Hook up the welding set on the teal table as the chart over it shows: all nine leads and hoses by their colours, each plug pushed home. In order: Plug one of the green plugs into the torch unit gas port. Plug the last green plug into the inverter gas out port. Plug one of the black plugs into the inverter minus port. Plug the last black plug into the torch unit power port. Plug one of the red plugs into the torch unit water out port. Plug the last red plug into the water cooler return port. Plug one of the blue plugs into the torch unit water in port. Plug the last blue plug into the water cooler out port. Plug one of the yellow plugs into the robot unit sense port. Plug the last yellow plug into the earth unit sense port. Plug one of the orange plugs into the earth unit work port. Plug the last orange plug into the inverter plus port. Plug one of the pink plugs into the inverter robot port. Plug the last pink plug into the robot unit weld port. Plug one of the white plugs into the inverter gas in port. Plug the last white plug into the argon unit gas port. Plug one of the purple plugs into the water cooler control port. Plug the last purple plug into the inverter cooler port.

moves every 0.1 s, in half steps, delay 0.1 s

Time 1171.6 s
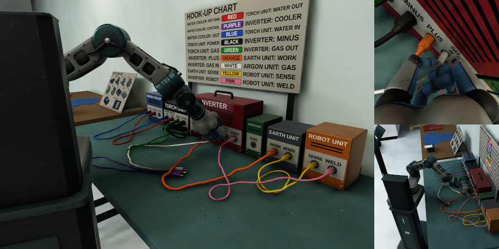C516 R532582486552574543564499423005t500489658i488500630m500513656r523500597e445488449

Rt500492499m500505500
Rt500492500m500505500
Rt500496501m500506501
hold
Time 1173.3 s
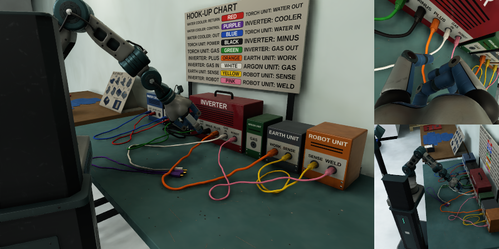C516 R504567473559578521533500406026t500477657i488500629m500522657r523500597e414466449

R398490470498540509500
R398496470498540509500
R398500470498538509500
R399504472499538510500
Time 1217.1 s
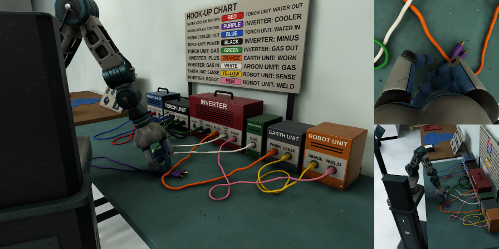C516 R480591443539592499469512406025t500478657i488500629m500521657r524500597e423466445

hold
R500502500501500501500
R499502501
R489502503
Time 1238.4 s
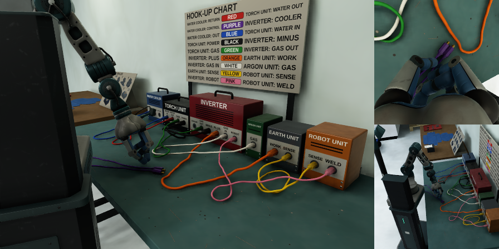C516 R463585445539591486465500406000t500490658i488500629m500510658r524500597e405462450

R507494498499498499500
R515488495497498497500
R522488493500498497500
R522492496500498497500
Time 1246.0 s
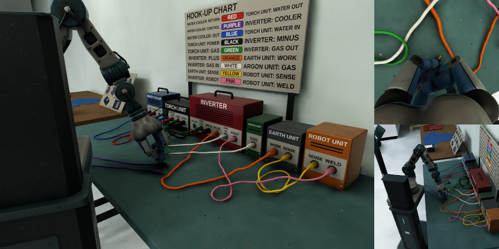C516 R476587451543589489475500403000t500492656i488500629m500510656r524500597e414466453

R471482506493500472500
R466486508491500468500
R467492510493500469500e463518529
R471498509495498479500e472524526
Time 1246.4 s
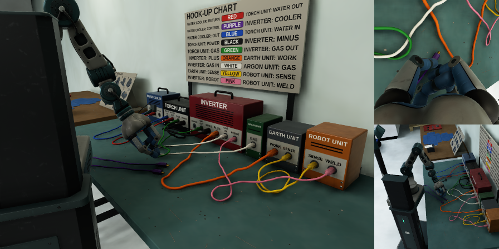C516 R471583452559579485475500403000t500492656i488500629m500510656r524500597e406465455

R475502507497500489500e477516514
R488502505498500496500
hold
hold
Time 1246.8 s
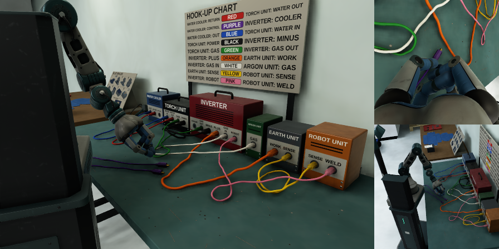C516 R467583453565574484476501403000t500492656i488500629m500510656r524500597e401468458

Rt500491501m500505500
R499500499t500492500
Rt500491500m500506500
R500500500t500492500m500507501
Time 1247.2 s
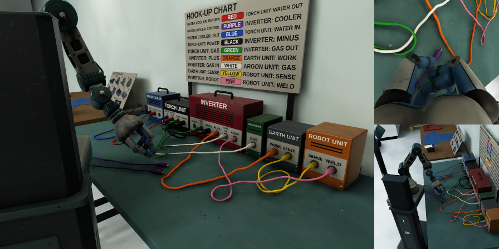C516 R467583453565574484476500403011t500484656i488500629m500514656r524500597e401469459

Rt500494501m500508502
hold
hold
hold
hold
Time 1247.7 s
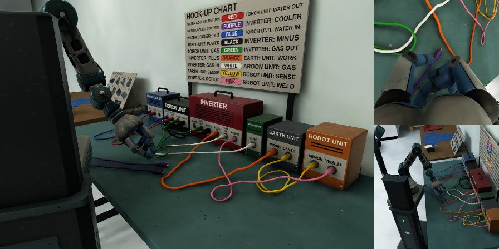C516 R467583453565574484476500403025t500478657i488500629m500521657r524500597e401469459

R514502496
R528508493498500496500
R535516491497500492500
R531520493498498487500
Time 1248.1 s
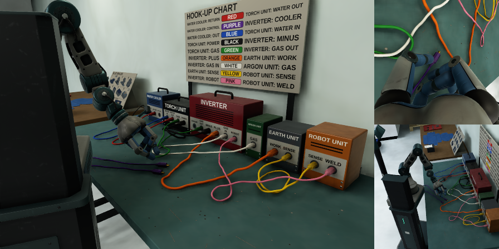C516 R471584452566573484476500403025t500478657i488500629m500522657r524500597e404470459

R524524494498498487500
R518526495498498487500
R513526498498500490500
R508522500498500493500
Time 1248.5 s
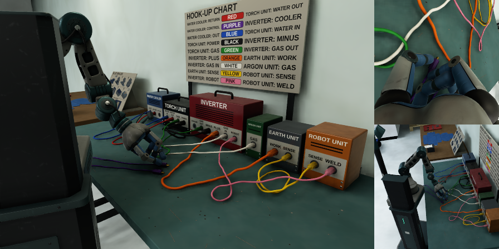C516 R476590451573567483477500403025t500478657i488500629m500522657r524500597e411479464

R503518500498500496500
R501514499
R500508500
hold
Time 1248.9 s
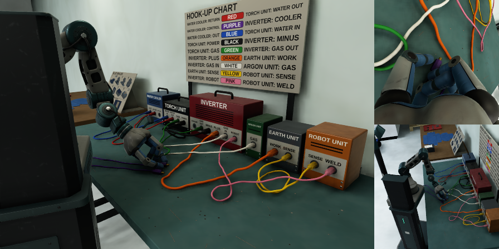C516 R477592451574565482477500403025t500478657i488500629m500522657r524500597e413483466

hold
hold
Rt500508500m500491497
hold
Rt500507500m500491497
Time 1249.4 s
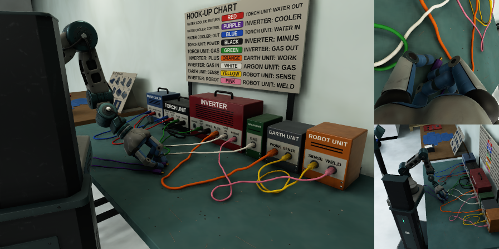C516 R476592451574565482477500403014t500483658i488500629m500517656r524500597e413483466

Rt500504500m500491497
Rt500506499m500491496
Rt500508497m500491496
Rt500509496
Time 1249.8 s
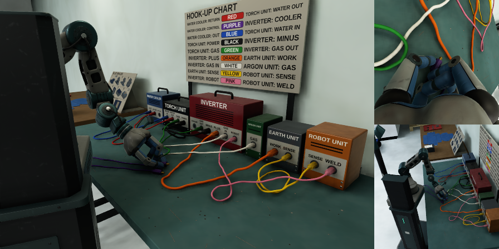C516 R476592451574565483477500403012t500485659i488500629m500516656r524500597e413483466

Rt500510494
Rt500511493
hold
hold
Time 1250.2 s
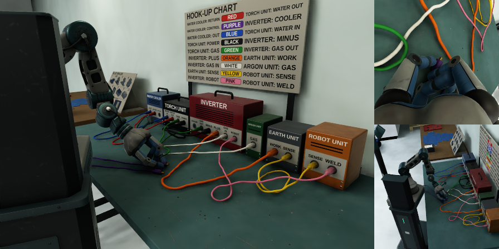C516 R477592451574565482477500403012t500486657i488500629m500517657r524500597e413483466

hold
R501486501
R502468504500498500500
R503452508500494500500
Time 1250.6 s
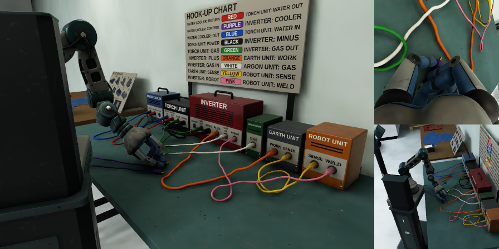C516 R477589451574565483477500403012t500487657i488500629m500518657r524500597e411480465

R504442514501490501500
R507432522500484503500
R510426533500480503500
R511428545500478503500
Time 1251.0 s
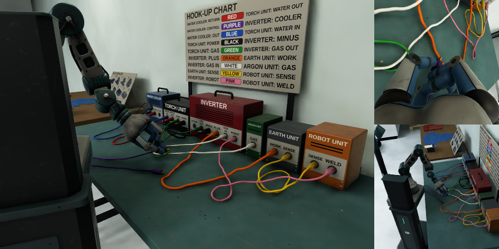C516 R478576456574566491487500401012t500487656i488500629m500518657r524500597e403468457

R510430552500476506500
R509434559500476506500
R508438563500476506500
R504444568500476503500
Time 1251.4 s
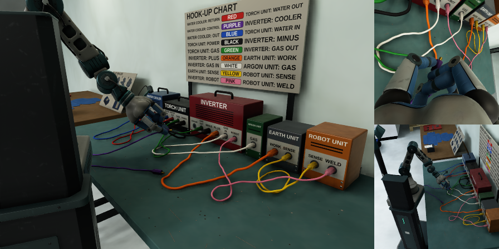C516 R479564467573568501502500400012t500487656i488500629m500518657r524500597e396461451

R503448569500478503500
R498454571500480503500
R493460571499482504500
R483464579500484503500
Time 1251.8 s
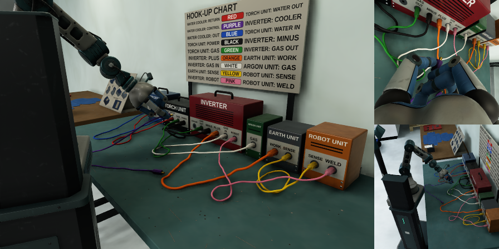C516 R479554481570570512518499402012t500487656i488500629m500518657r524500597e389458449

R475468582501486501500
R468476587501480501500
R465482587500476503500
R463490587499472501500
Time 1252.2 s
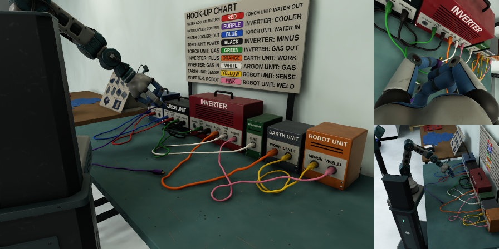C516 R474548499567571521530500405012t500487656i488500629m500518657r524500597e386457450

R460496587499472501500
R457502587500472503500
R458506586500472503500e501512517
R461510586500472500500
